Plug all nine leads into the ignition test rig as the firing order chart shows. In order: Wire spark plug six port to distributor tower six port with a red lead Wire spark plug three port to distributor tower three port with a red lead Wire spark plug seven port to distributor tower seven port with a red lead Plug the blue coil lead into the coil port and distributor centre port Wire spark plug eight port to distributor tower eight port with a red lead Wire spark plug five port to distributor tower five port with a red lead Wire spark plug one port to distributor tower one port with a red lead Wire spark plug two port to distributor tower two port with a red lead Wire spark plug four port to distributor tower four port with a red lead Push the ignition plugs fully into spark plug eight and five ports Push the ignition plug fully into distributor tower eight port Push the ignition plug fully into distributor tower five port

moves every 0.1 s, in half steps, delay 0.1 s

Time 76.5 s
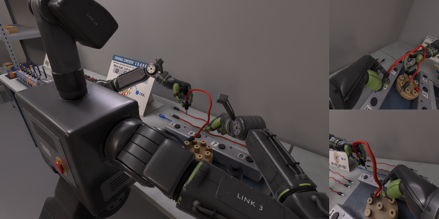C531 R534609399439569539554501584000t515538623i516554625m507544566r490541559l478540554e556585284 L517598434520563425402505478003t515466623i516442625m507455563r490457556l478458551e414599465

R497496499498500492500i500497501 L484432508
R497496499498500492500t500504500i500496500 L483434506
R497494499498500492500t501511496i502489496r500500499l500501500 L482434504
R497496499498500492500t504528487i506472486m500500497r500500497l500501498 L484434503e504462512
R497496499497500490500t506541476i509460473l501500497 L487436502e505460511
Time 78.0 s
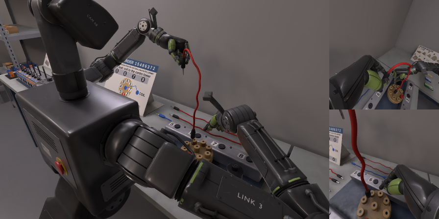C531 R535609399456583535554493584000t508554620i519536620m506546568r490541559l478541554e558587288 L514554433519563425402504479003t515466623i516442625m507455563r490457556l478458551e422574470

Rm500498503r500499504l501499503
R497498499m500499505r500499505l501499504
Rm500500505r500500504l501499504
Rm500500504r500500503
hold
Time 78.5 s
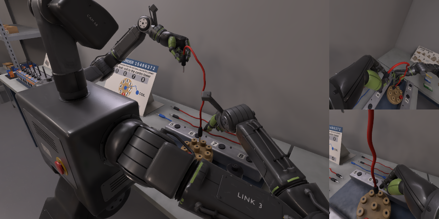C531 R535609399457583534554493584000t507549622i518541622m506544572r490541564l479539558e558587288 L514553433519563425402504479003t515466623i516442625m507455563r490457556l478458551e422574470

Rl500500501
hold
Rm500500501
hold
hold
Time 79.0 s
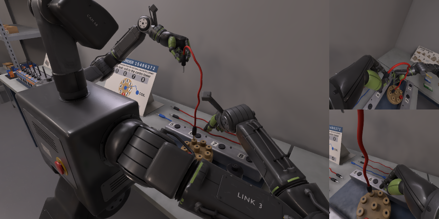C531 R535609399457583534554493584000t507549622i518542622m506544574r490541566l479539560e558587288 L514553433519563425402504479003t515466623i516442625m507455563r490457556l478458551e422574470

hold
hold
hold
hold
hold
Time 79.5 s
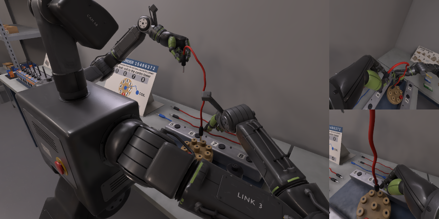C531 R535609399457583534554493584000t507549622i518542622m506544574r490541566l479539560e558587288 L514553433519563425402504479003t515466623i516442625m507455563r490457556l478458551e422574470

hold
hold
hold
hold
hold
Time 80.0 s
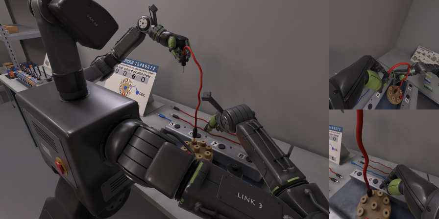C531 R535609399457583534554493584000t507549622i518542622m506544574r490541566l479539560e558587288 L514553433519563425402504479003t515466623i516442625m507455563r490457556l478458551e422574470

hold
hold
hold
hold
hold
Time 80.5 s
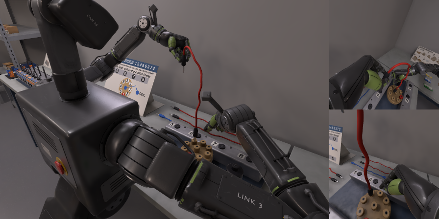C531 R535609399457583534554493584000t507549622i518542622m506544574r490541566l479539560e558587288 L514553433519563425402504479003t515466623i516442625m507455563r490457556l478458551e422574470

hold
hold
hold
hold
hold
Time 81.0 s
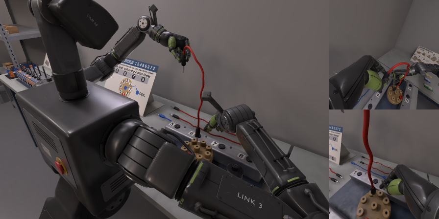C531 R535609399457583534554493584000t507549622i518542622m506544574r490541566l479539560e558587288 L514553433519563425402504479003t515466623i516442625m507455563r490457556l478458551e422574470

hold
hold
hold
hold
hold
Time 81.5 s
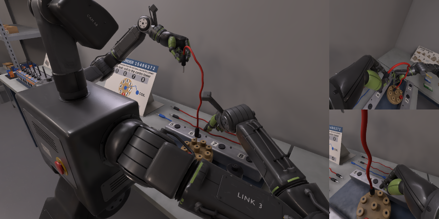C531 R535609399457583534554493584000t507549622i518542622m506544574r490541566l479539560e558587288 L514553433519563425402504479003t515466623i516442625m507455563r490457556l478458551e422574470

hold
hold
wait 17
R497498499501500502500t508493503i498510504
R497498499502498504500t508486503i498517504
R498496496504496507500t507476503i497526504
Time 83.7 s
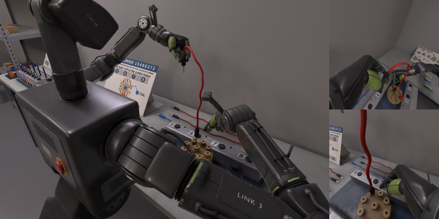C531 R535609399455583534553494584000t507548622i518542622m506544574r490541566l479539560e558587288 L514553433519563425402504479003t515466623i516442625m507455563r490457556l478458551e422574470

R498496496504494513500t507473502i497529503
R497496495505494515500t506479501i497523501
R497496495505494515500i499510500
R497496495505494515500
R500494496505494515500
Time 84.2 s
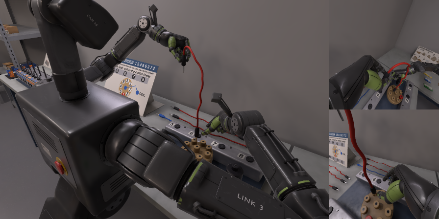C531 R534608398444575535550496587022t515521624i515572625m506544574r490541566l479539560e557585285 L514553433519563425402504479003t515466623i516442625m507455563r490457556l478458551e422574470

R498496496505492515500
R498496496505492515500
R498496496504494513500
R500496496504496512500
R498496496503496510500
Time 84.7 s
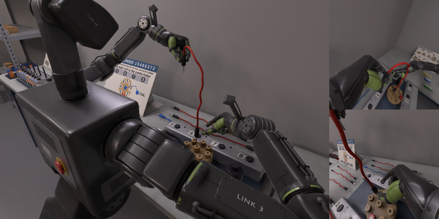C531 R534607397431564534544499590023t515520624i515573626m506544574r490541566l479539560e555584282 L514553433519563425402504479003t515466623i516442625m507455563r490457556l478458551e422574470

R496496497502496508500
hold
hold
R493500499t500504501i500496500
R487504502t501510499i501489498m500500499l500500499
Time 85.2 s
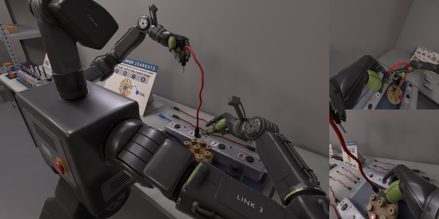C531 R534607396428561534543500591023t515520624i515573626m506544574r490541566l479539560e555584282 L514553433519563425402504479003t515466623i516442625m507455563r490457556l478458551e422574470

R481508503503500501500t500504500i500497500m500499500l501500500
R476512505t501512497i501488497m500500499r500500499l500500499
R473514504t499498501i499503501m500500501r500500501l500500501
R473514504501500502500t500497501
R478510504r500500501
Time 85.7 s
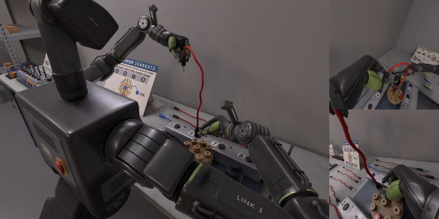C531 R529610398428560534542499591010t515529624i516565625m506543574r490540566l478539559e555586283 L514553433519563425402504479003t515466623i516442625m507455563r490457556l478458551e422574470

R483506502t500497500
R491502500502500499500
R496500500
hold
hold
Rt500506500i500494500
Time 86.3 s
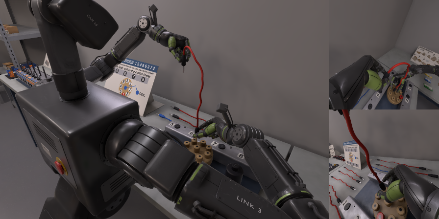C531 R526612398427559535542499591017t515524624i515568626m506544575r490540566l478539560e555588283 L514553433519563425402504479003t515466623i516442625m507455563r490457556l478458551e422574470

hold
Ri500493500
Rt500504500i501493500
Rt500504500i501493500
Rt500504500i501493500
